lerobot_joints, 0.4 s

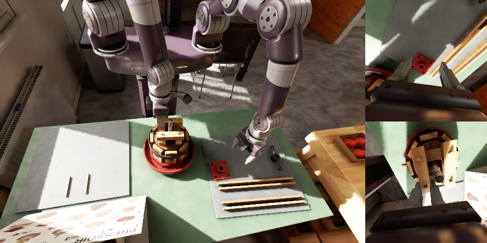R joints -32 5 57 97 0 21 127, 314 -33 220, 0 0 -100, 100 -8 0, 23. L joints 13 47 27 86 0 19 -84, 452 281 130, 0 0 -100, 94 33 0, 70. Torso joints 879. Base. Camera 724 -72 760, -58 18 -80, 18 98 9
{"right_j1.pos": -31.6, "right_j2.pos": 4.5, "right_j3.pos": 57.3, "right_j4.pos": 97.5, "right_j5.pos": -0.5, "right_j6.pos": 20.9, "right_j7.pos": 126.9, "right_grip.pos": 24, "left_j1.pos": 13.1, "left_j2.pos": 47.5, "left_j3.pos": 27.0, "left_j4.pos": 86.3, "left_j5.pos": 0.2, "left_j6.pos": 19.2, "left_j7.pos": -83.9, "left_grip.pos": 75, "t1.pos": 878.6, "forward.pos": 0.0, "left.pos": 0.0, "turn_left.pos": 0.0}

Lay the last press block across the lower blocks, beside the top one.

{"right_j1.pos": -32.0, "right_j2.pos": 5.6, "right_j3.pos": 57.9, "right_j4.pos": 96.9, "right_j5.pos": -0.4, "right_j6.pos": 19.6, "right_j7.pos": 127.2, "right_grip.pos": 0, "left_j1.pos": 13.1, "left_j2.pos": 47.4, "left_j3.pos": 27.0, "left_j4.pos": 86.4, "left_j5.pos": 0.2, "left_j6.pos": 19.1, "left_j7.pos": -83.9, "left_grip.pos": 75, "t1.pos": 878.6, "forward.pos": 0.0, "left.pos": 0.1, "turn_left.pos": 0.0}
